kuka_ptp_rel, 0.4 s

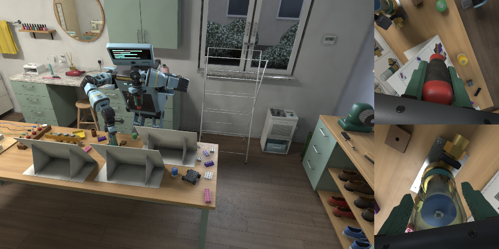R joints 126 2 -125 73 -63 63 102, 543 -10 112, 0 0 -100, 67 74 0, 74. L joints 135 39 -84 110 114 -103 -50, 411 157 362, 0 0 -100, -82 58 0, 29. Torso joints 445. Base. Camera 1727 797 1057, -84 -18 -52, -23 97 3

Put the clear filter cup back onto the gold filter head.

R: PTP_REL {A1 -2.80, A2 1.73, A3 4.93, A4 -0.24, A5 -5.01, A6 3.30, A7 -43.59}
L: GRIP(0.0)
